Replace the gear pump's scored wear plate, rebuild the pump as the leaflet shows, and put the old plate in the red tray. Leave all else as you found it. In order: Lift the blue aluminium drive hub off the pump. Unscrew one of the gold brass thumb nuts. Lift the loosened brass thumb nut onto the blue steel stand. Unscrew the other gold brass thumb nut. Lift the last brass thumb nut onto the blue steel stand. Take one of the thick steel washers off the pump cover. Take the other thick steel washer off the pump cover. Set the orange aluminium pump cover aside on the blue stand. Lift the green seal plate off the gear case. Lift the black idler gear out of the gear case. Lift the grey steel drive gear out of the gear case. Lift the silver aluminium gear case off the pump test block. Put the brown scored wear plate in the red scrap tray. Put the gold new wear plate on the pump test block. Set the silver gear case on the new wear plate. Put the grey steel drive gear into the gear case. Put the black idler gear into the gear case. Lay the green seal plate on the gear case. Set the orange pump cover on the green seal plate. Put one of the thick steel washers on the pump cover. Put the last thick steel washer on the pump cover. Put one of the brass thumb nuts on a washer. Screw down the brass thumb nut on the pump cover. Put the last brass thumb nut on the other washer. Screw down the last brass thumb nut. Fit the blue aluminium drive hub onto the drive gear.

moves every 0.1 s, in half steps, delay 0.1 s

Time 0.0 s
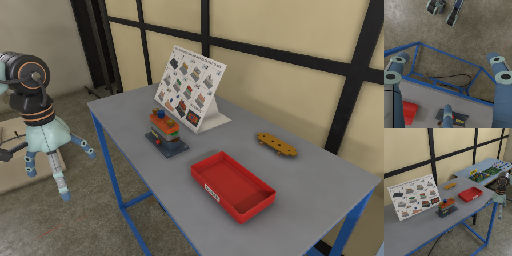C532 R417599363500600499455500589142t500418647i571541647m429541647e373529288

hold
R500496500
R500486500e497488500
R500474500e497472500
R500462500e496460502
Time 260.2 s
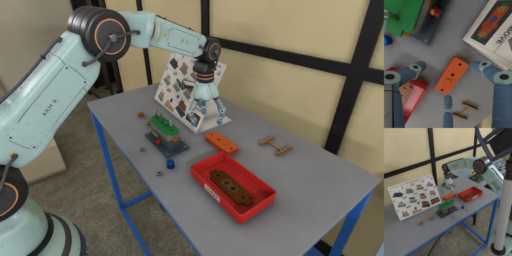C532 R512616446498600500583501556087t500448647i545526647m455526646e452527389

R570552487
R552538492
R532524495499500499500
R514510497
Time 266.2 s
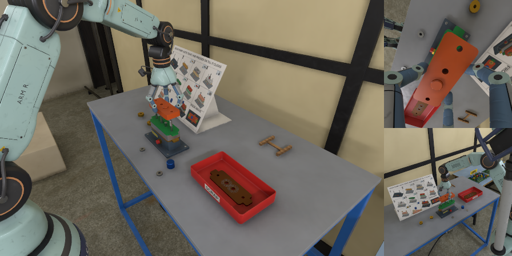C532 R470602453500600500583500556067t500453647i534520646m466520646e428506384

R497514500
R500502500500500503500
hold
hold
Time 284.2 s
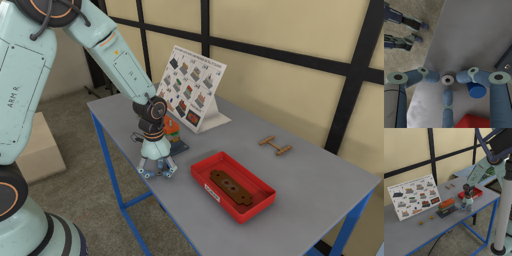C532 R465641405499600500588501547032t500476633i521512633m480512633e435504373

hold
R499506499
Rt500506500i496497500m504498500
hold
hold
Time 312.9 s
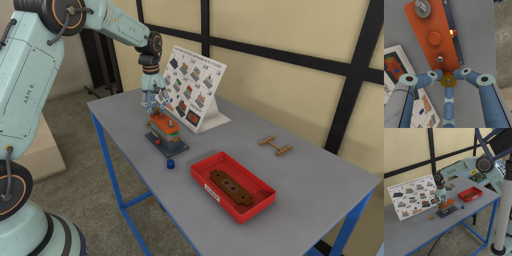C532 R459609463498600499410499544024t500481645i517509645m482512646e426511391

R503500500500624500500i489496495
R504498498499622501500m510491494
R504498498499620501500i488496494
R504500498497620500500
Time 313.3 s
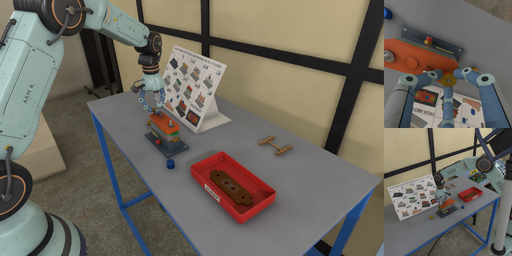C532 R459610463498600500479500598024t500481645i518509645m483511646e426510391

R504500498497622500500i486496494m509492495
R504498498500622500500i486497494m509493495
R504498498500622500500i487497495
R504500498499622501500m509495496
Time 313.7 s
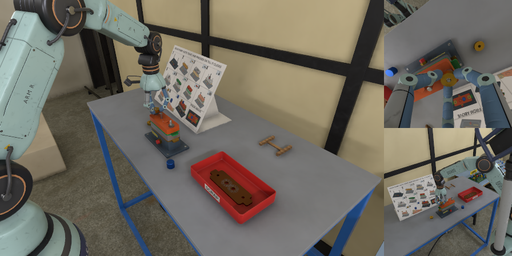C532 R459610463499600500563501578023t500481645i518509645m483509645e426510391

R504500498497622500500i486497494
R504498498497622500500
R504500498500622500500
R506500497500624500500
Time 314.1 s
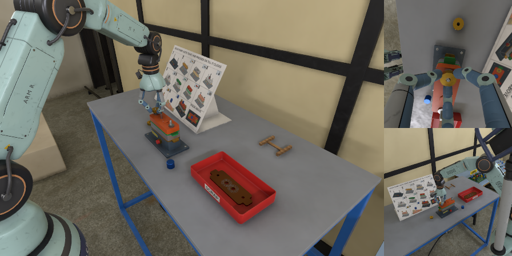C532 R459610463498600500600502500023t500480646i518509645m483509645e426510391

R506498497497622500500i487498495m509497496
R504500498497622500500
R503500497500624500500
R503498497500622500500m511498495
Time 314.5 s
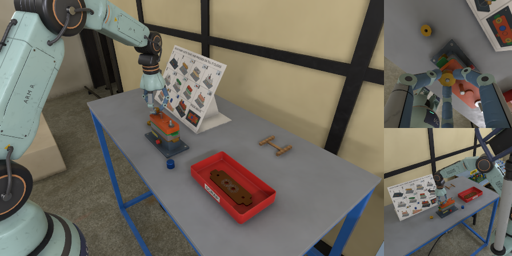C532 R459610463499600500562501421024t500479646i517509645m482508645e426510391

R503500497499622501500
R503500497497614500500t500506498i491498497m509499497
R504498496497572500500t500502499i497499499m503499499
R503500497500528500500t500499500i501500500m499500500
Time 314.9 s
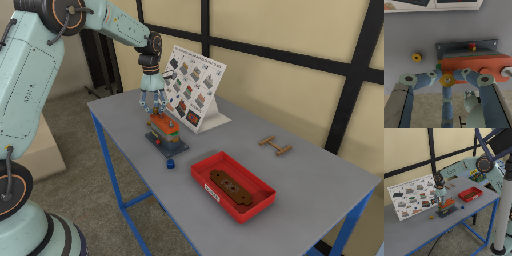C532 R459610463499600500491500400024t500479646i516509645m481509645e426510391

R503500497500506500500t500497500i503501500m498501500
Rt500497500i503502500
hold
hold
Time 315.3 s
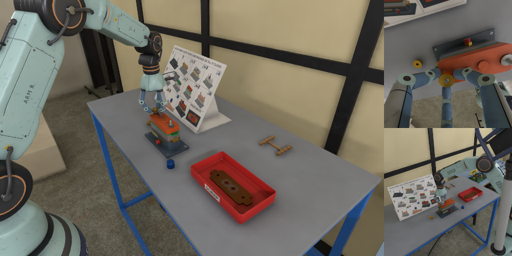C532 R460610462499600500478500402030t500476646i519510645m478509646e426510391

Rm500501499
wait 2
Rt500497500i504502500m498503500
Rt500496500i505503501m498503501
Rm498503501
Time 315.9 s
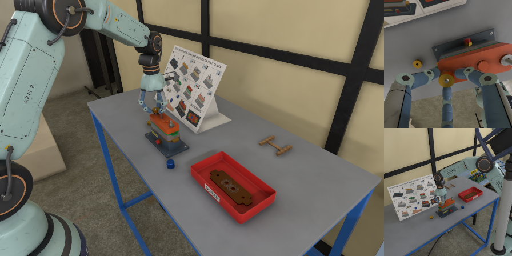C532 R460610463499600500478500402036t500473646i522512645m477512645e426510391

Ri503502501m498502501
hold
Ri502502501
hold
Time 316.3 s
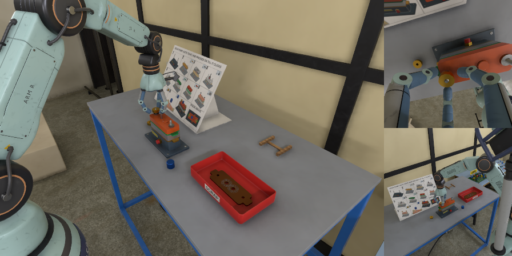C532 R460610463499600500478500402041t500471646i525514646m475514646e426510391

Rm500501500
hold
R500498500500474500500i501502501
R500496500500426500500
R500494500501392499500i501500500
R500496500501380499500i500499499
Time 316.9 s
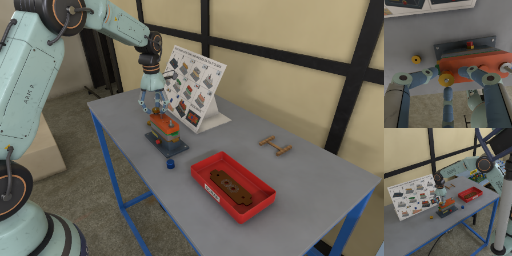C532 R460609463499600499514500401042t500471646i526516647m475515646e426510391

R500496500503380500500
R500498500501380501500i499500500
R501500499500380500500
R500500500501382499500
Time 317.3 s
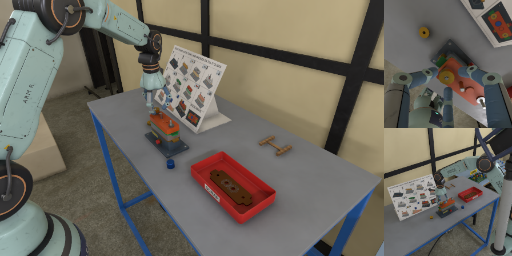C532 R460608463499600500580501440041t500471646i525515646m475515646e426510391

R500500500501380499500
R500500500501380499500
R500502500500380500500
R500500500500380500500m499501501
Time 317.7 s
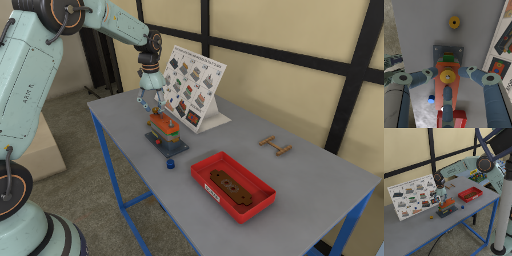C532 R460608463499600500593501536041t500471646i525515647m476514646e426510391

R500500500500380500500
R500500500503380500500
R500500500503380500500
R500500500501380499500
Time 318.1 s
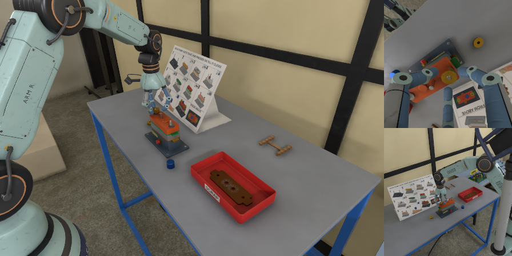C532 R460609463499600500530500595042t500471646i525515647m475515647e426510391

R500500500500380500500
R500500500500380500500
R500500500501380499500
R500500500501378499500t500499501
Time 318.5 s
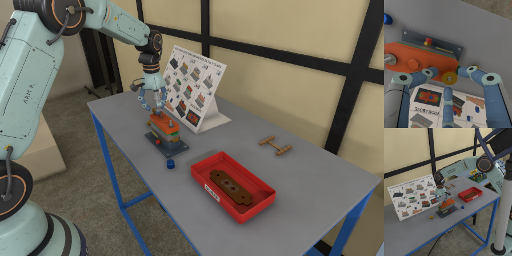C532 R460608463498600500445499583041t500472646i525515647m475515647e426510391

R500500500501380499500
R500500500501380499500
R500500500501380499500
R500502500501378499500
